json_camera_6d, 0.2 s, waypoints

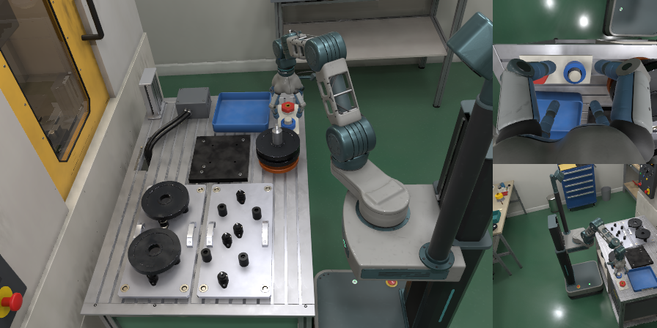R 158 -217 1771, 9 71 70, -74 52 -43, 96, tips 0 -57 157, 58 0 157, 0 59 157, -59 0 158. Base. Camera 1203, -9 -71 -70
{"arm": {"position": [0.158, -0.217, 1.771], "rotation": [0.666, 0.476, -0.574, -0.740, 0.518, -0.429], "gripper": 0.096, "thumb": [0.000, -0.057, 0.157], "index": [0.058, 0.000, 0.157], "middle": [0.000, 0.059, 0.157], "ring": [-0.059, 0.000, 0.158]}, "base": [0.000, 0.000, 0.000]}

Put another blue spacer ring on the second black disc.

{"arm": {"position": [0.161, -0.194, 1.792], "rotation": [0.672, 0.478, -0.566, -0.734, 0.526, -0.429], "gripper": 0.080, "thumb": [0.000, -0.049, 0.157], "index": [0.051, 0.000, 0.157], "middle": [0.000, 0.051, 0.157], "ring": [-0.049, 0.000, 0.158]}, "base": [0.000, 0.000, 0.001]}
